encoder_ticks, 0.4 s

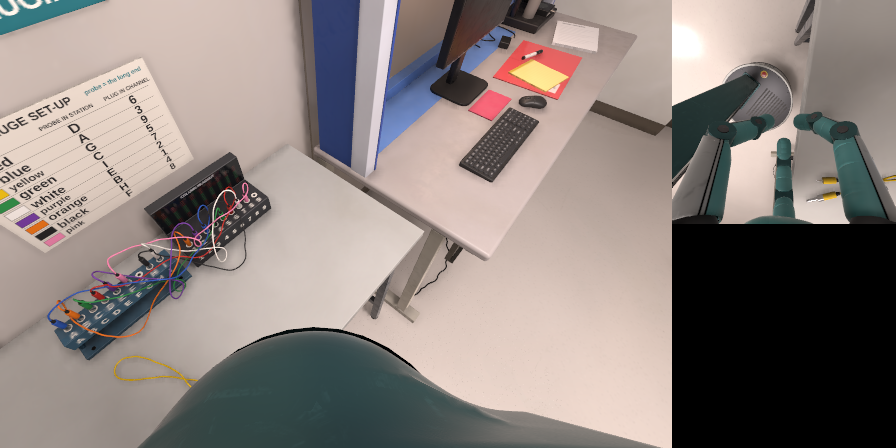R joints -91 2 106 42 -110 94, 3 291 915, 0 0 -100, 98 20 0, 28, tips 0 -22 153, 19 11 152, -19 11 153. Torso joints 806. Base. Camera 99 -15 1689, 55 -11 -83, -20 -98 0
1008,2067,3254,2528,800,3116,28,0,-22,153,19,11,152,-19,11,153,806,0,0,2048

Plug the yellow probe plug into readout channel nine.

1010,2067,3252,2527,803,3118,28,0,-21,152,19,11,152,-20,11,153,806,-33,4,1886
